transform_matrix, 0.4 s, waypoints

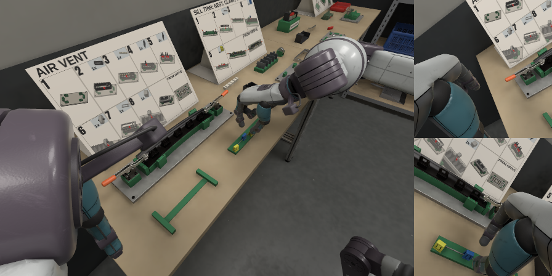R 627 74 57, 8 1 -100, 99 9 8, 9, tips 21 37 153, 23 79 155, 9 55 93. L 579 532 184, 0 0 -100, -99 -17 0, 83, tips 21 14 152, 22 -126 154, 9 -54 93. Camera 353 483 493, 52 -46 -72, -66 -75 0
right matrix: -0.095 0.992 0.078 0.627 0.995 0.095 0.008 0.074 0.001 0.078 -0.997 0.057; gripper: 0.009; thumb: 0.021 0.037 0.153; index: 0.023 0.079 0.155; middle: 0.009 0.055 0.093
left matrix: 0.169 -0.986 0.000 0.579 -0.986 -0.169 0.000 0.532 0.000 0.000 -1.000 0.184; gripper: 0.083; thumb: 0.021 0.014 0.152; index: 0.022 -0.126 0.154; middle: 0.009 -0.054 0.093

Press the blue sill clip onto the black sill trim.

right matrix: -0.095 0.992 0.080 0.628 0.995 0.095 0.011 0.077 0.004 0.081 -0.997 0.053
left matrix: 0.169 -0.986 0.000 0.580 -0.986 -0.169 0.000 0.531 0.000 0.000 -1.000 0.184; thumb: 0.021 0.013 0.152; index: 0.021 -0.129 0.153
